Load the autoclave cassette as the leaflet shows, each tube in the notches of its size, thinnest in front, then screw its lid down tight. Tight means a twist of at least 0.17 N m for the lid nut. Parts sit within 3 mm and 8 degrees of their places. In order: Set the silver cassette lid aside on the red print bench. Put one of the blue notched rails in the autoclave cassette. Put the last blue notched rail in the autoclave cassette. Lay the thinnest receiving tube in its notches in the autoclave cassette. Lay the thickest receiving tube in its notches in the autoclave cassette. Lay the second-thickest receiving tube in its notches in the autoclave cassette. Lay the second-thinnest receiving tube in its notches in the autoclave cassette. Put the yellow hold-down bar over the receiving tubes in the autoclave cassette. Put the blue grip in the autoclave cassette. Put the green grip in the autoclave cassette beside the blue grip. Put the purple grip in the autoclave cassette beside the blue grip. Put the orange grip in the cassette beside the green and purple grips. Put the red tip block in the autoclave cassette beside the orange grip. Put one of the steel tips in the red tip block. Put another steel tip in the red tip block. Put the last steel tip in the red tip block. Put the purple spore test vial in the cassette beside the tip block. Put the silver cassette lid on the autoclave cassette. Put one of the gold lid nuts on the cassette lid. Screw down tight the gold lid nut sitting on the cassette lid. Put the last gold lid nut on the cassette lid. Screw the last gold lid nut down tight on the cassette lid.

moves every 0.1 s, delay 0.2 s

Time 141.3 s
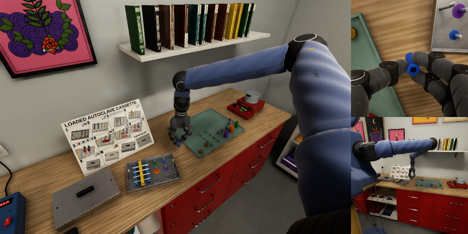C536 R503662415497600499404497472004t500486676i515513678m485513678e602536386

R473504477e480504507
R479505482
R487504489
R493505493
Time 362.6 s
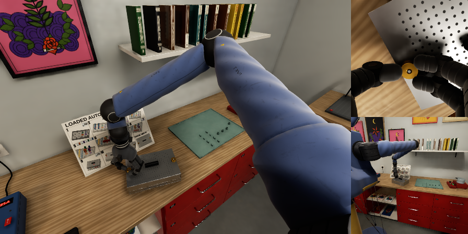C536 R443673375500600499596500472014t500479658i515515661m485515661e536534395

R499499498501550500500
R499499498501550500500
R499499499500551500500e505516502
R499499499500551500500
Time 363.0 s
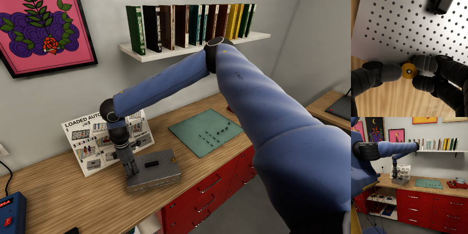C536 R443672375500600500553500415014t500479658i515515661m485515661e538540396

R499499499500551500500
R499499499500551500500e506515502
R499499499500550500500
R499499498500550500500
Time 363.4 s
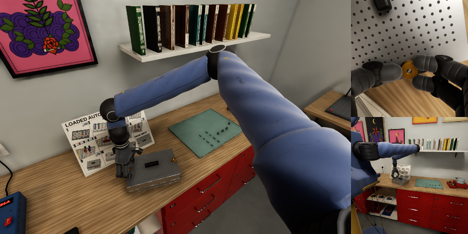C536 R443673375499600500481500402014t500479658i515514661m485515661e541547397

R499499498500550500500e504514501
R499500499500550499500
R499500499500550499500
R499500499500551500500
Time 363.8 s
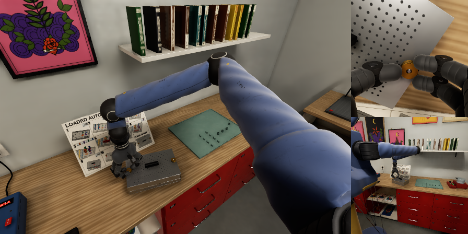C536 R443673375499600500421499439014t500479658i515514661m485515661e542553397

R500500499500551500500e504511501
R500500499500550500500
R500500499500550499500
R500499498500550500500
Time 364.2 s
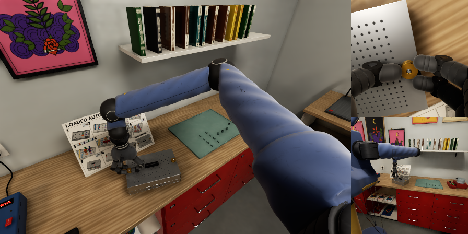C536 R443673375500600500400500508014t500479658i515514660m485515660e543558397

R500499498500544500500t500503499i500497498m500496498e503510500
R500499498500526500500t500501500i500499500m500499500
Rt500499500i500501500m500501500
Rt500497500i500503500m500502500
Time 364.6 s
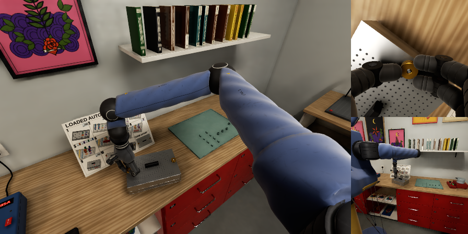C536 R443673375500600500426500567014t500479658i515514660m485515660e544562397

Rt500496500i500504500m500503500
Rt500495500i500507500m500507500
R499499499t500495500i500510499m500510499
Rt500497500
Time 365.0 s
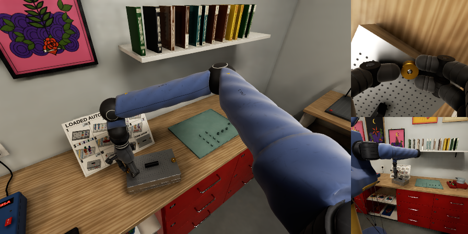C536 R443673375500600500428500569020t500475658i515518661m485518661e544562397

Rt500499500m500504500
hold
R500499499500494500500
R500499499500476500500
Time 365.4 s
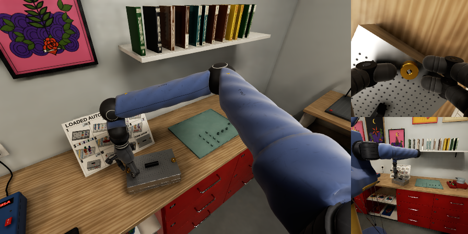C536 R443673375500600500428500569033t500472658i515526660m485526660e544562397

R500498499501459500500e498491501
R499498499501451500500
R499498498500450500500
R499499498500449500500e499490500
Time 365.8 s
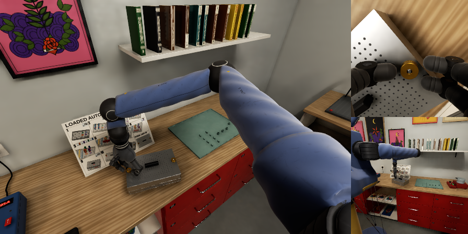C536 R443673375500600501406500535033t500472658i515527660m485527660e544560397

R500499499500449500500
R500499499500449500500e497489499
R500499498500450500500
R500498499500451500500e497489499
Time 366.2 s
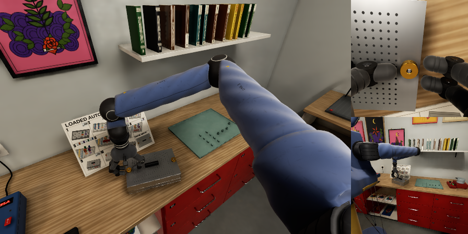C536 R443673375500600500407500463033t500472658i515527660m485527660e543555397

R500498498500450500500
R500499499501450500500
R500499499500449500500e497487499
R500498499500450500500
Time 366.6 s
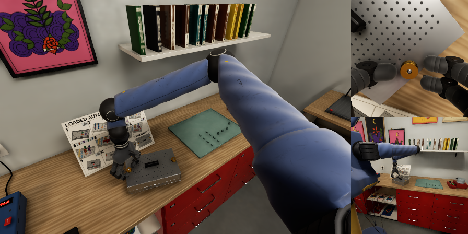C536 R443672375500600500456500410033t500472658i515527660m485527660e541550397

R500498499500450500500
R500499498500450500500e497489499
R499498498500450500500
R499498499500450500500
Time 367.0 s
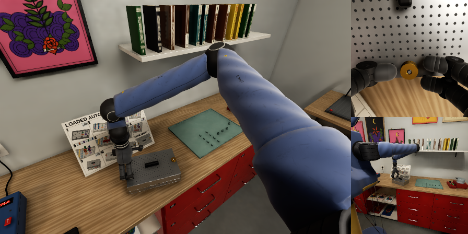C536 R443673375500600500527500404033t500472658i515527660m485527660e540544397

R499499499500450500500e496487498
R500499499500450500500
R500498498500449500500e494485497
R499498499500450501500
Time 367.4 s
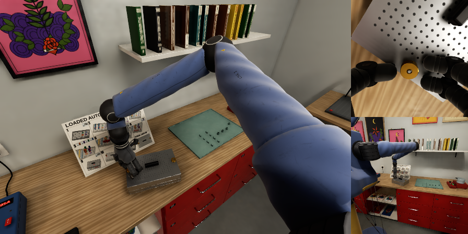C536 R443673375500600499584500446033t500472658i515527660m485527660e537539396

R499499499500450501500
R500499499500450500500e492484496
R500499498500450500500
R499497499500450500500
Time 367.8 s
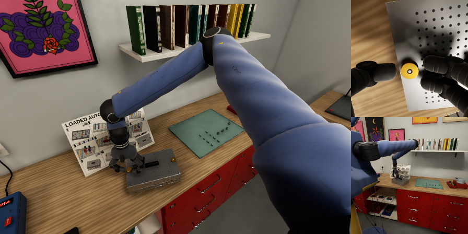C536 R443673375500600499599500517033t500472658i515527660m485527660e535533394

R499498498500450500500
R500498499500450500500e491485495
R500499498500450500500
R500499498500463500500
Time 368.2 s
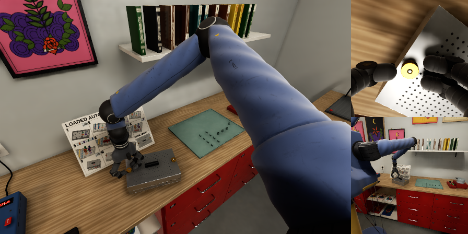C536 R443673375500600500562500578033t500472658i515527660m485527660e531525392

R499499499500482500500
hold
hold
hold
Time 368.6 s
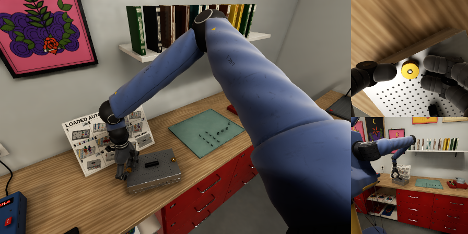C536 R443673375501600500523500597033t500472658i515527660m485527660e528521391

R500498498
Rt500506500i500496500m500495499
Rt500507500
Ri500495500m500495500
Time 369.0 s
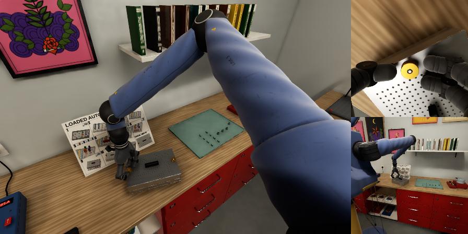C536 R443673375501600500524500597032t500472658i515527660m485526660e528521390

Ri500495500m500495500
Rt500502500i500496500m500495500
Rt500497500i500496500m500495500
Ri500495500m500495500
